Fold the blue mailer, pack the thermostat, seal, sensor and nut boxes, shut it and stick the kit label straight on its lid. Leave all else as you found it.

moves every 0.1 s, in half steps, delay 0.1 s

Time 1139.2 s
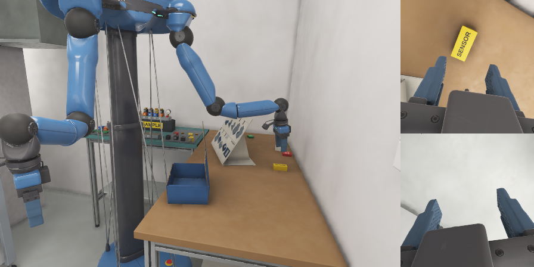C514 R395592388500600505562504421080e392548464 L609595553515599508505507400057e520540552

L509564513502524511500
L509570513501518510500
L508574512500510506500
L508570509500504503500
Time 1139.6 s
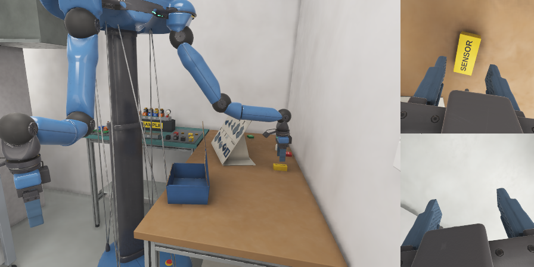C514 R395592388500600505562504421080e392548464 L611610556508599507487508401057e527535553

L507556508
L502538506
L500520503
hold
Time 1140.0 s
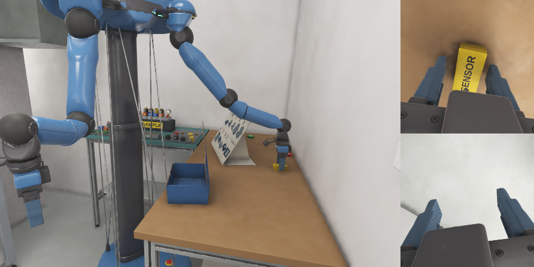C514 R395592388500600505562504421080e392548464 L612621558507599507486508401057e534529554

hold
hold
hold
hold
L502502499
